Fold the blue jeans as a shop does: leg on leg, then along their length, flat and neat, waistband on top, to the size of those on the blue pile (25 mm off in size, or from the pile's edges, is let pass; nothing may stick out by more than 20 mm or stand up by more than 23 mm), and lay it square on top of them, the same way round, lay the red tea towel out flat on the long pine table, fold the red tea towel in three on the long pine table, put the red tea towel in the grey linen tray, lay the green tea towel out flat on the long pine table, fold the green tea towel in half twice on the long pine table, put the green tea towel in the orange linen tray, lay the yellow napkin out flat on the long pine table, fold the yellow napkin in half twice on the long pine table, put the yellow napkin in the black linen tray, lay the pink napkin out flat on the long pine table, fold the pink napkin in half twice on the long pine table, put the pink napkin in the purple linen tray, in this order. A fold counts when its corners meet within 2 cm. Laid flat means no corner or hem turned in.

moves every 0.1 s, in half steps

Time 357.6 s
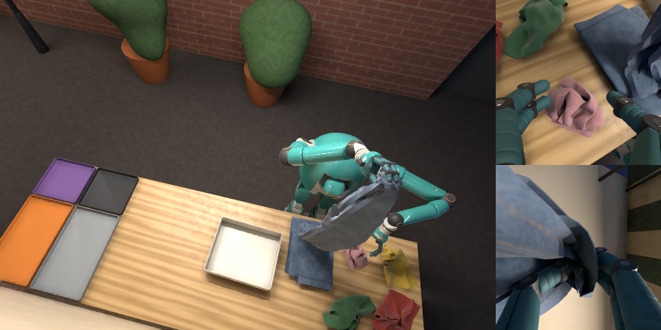C561 R620680338507445417513418555001t500491643i512509648m488510649e564761407 L684870331461582459427500569073t500546645i512456647m488456646e777817380

R490524465506500499500
R492526465506500499500
R490528465506500499500
R488530466506500499500
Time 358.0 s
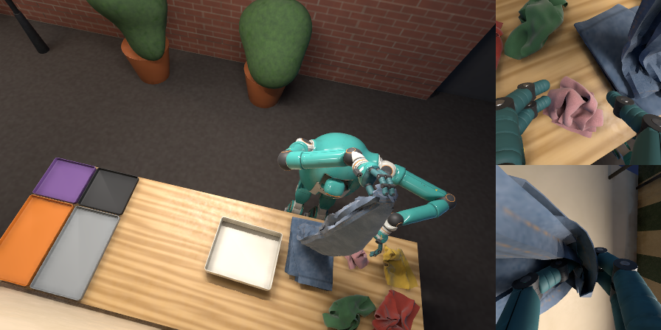C561 R618686330507450414512415551001t500491643i512509648m488510649e563764404 L684870331461582459427500569073t500546645i512456647m488456646e777817380

R488530468506500499500
R490528467506500499500
R490528467506500499500
R488528468505500497500t500523488
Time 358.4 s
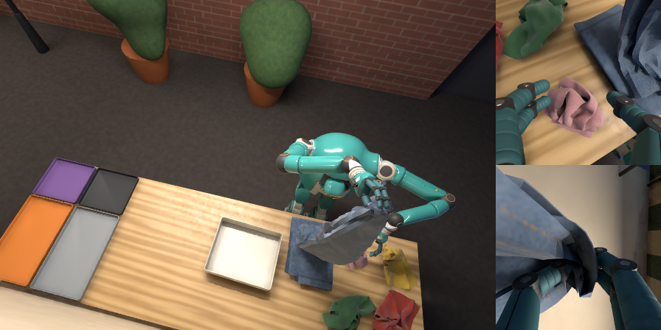C561 R616693323506454411511412546001t500491643i512509648m488510649e561767402 L684870331461582459427500569073t500546645i512456647m488456646e777817380

R490530467507500496500
R494528466506500499500
R494530466506500499500
R492528467506500499500
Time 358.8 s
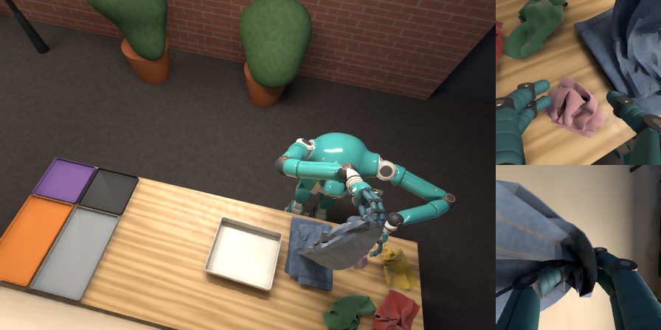C561 R614700315506459409509410542001t500491643i512509648m488510649e561770400 L684870331461582459427500569073t500546645i512456647m488456646e777817380

R490528465506500499500
R487528464508500498500
R488528468508500498500
R489528472506500499500
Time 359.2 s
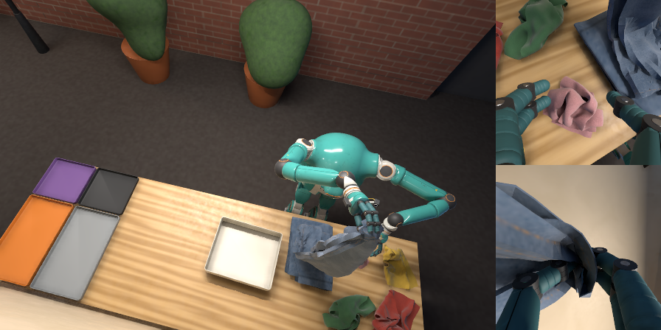C561 R611707308505464407508407536001t500491643i512509648m488510649e560773398 L684870331461582459427500569073t500546645i512456647m488456646e777817380

R490526474504500499500
R490522478504500499500
R492516483504500499500
R495512489
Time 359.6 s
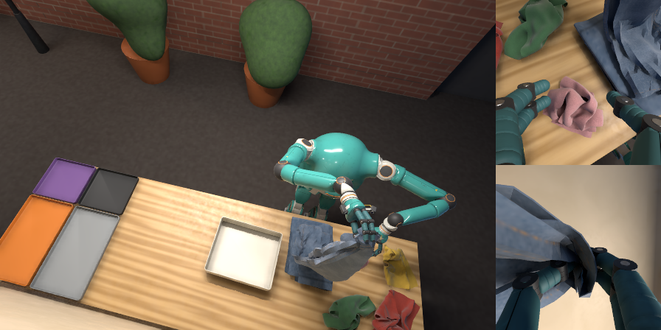C561 R609712303505467406508406533001t500491644i512509648m488510649e560775397 L684870331461582459427500569073t500546645i512456647m488456646e777817380

R499506496
hold
hold
hold
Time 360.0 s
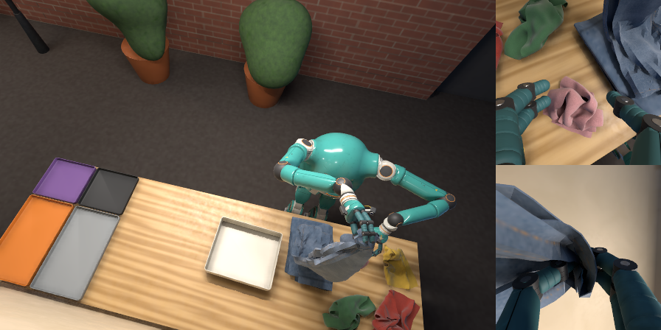C561 R609713303505467406508406533001t500491644i512509648m488510649e559775396 L684870331461582459427500569073t500546645i512456647m488456646e777817380

hold
hold
hold
hold
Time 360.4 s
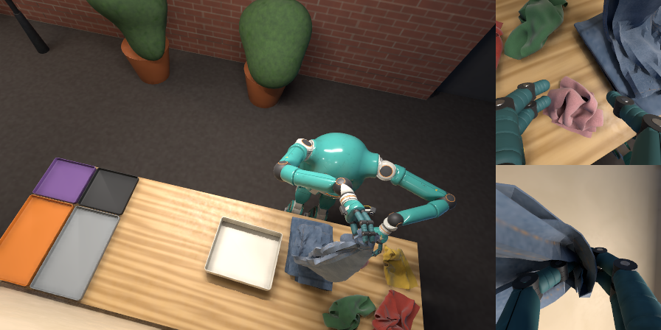C561 R609713303505467406508406533001t500491644i512509648m488510649e559775396 L684870331461582459427500569073t500546645i512456647m488456646e777817380

hold
hold
hold
hold
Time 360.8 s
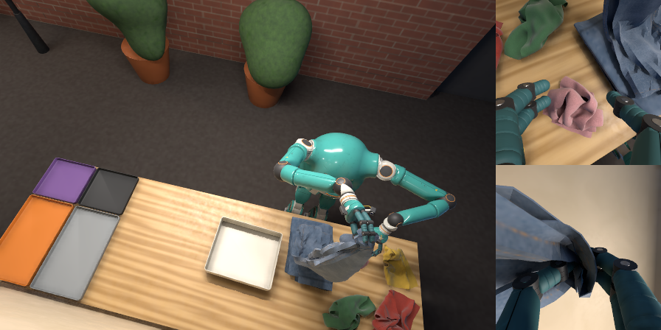C561 R609713303505467406508406533001t500491644i512509648m488510649e559775396 L684870331461582459427500569073t500546645i512456647m488456646e777817380

hold
hold
hold
hold
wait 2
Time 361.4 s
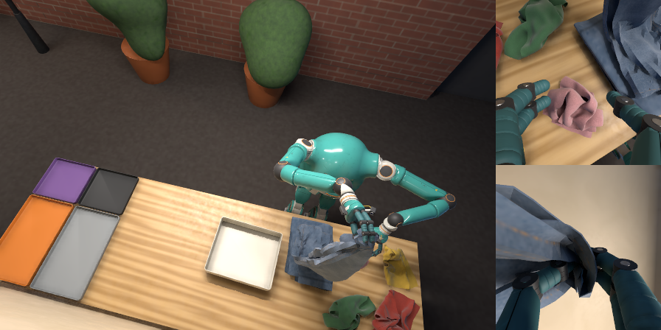C561 R609713303505467406508406533001t500491644i512509648m488510649e559775396 L684870331461582459427500569073t500546645i512456647m488456646e777817380

hold
hold
hold
hold
hold
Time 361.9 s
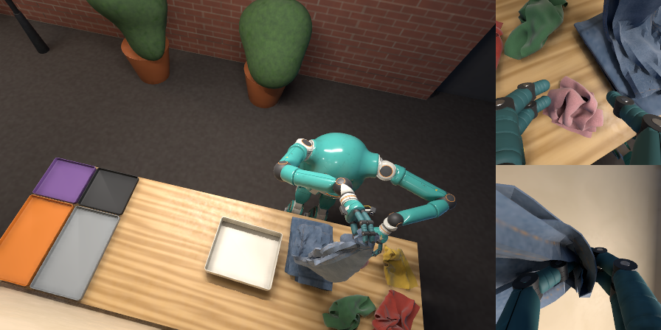C561 R609713303505467406508406533001t500491644i512509648m488510649e559775396 L684870331461582459427500569073t500546645i512456647m488456646e777817380

L491500506500504500500t500493500i500506499m500507500
L480500511501508498500t500488500i500512499m500512500
L467502516504512493500t500488500i500512500m500512500
L453502520505516488500t500499500i500501500m500501500
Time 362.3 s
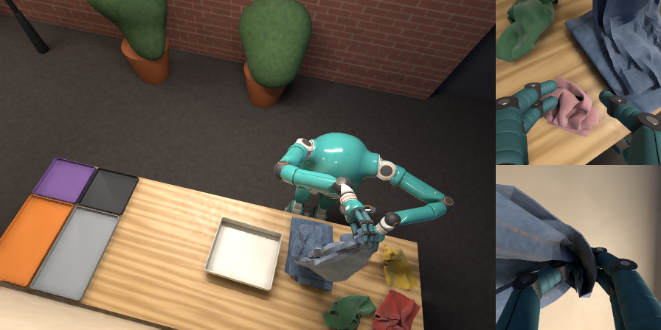C561 R609713303505467406508406533001t500491644i512509648m488510649e559775396 L679871334461584463432501574052t500535645i512466646m488466646e775819376

L440504525505522486500t500493499i500506500m500506500
L431506529507526486500t500497500i500503500m500503500e435518437
L431510529509526486500t500496500i500505500m500505500
L434510526508526484500t500496500i500504500m500504500
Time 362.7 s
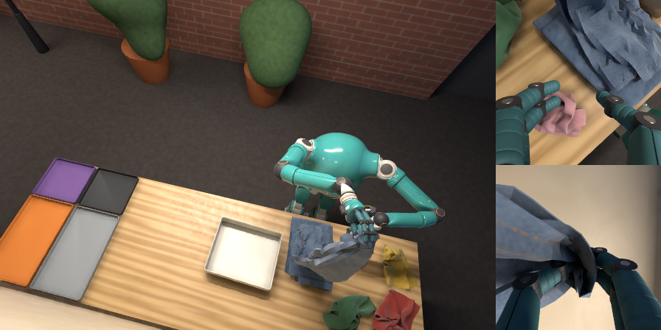C561 R609712303505467406508406533001t500491644i512509648m488510649e559775397 L664872340465590475448503585045t500531645i512469646m488469646e761823363

L438514525508528484500t500486497i500510498m500510498
L438516525507528486500t500497500i500503500m500503500
L440518525507526486500t500503501i500499501m500499501
L442516522506526484500i500496501m500496501
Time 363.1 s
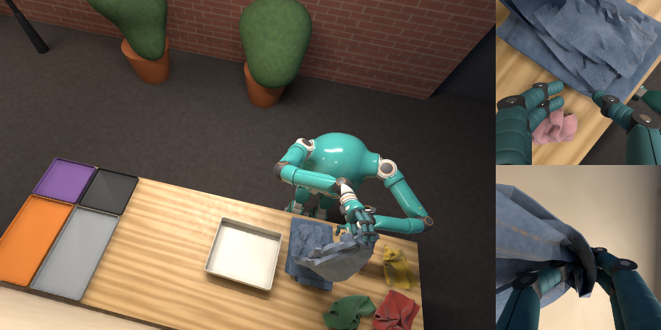C561 R609713303505467406508406533001t500491644i512509648m488510649e559775397 L651876345472595487466503594038t500528645i512473647m488473646e744826353

L440514523508528484500
L438516523509528486500
L439518521506526484500
L443522520504524483500
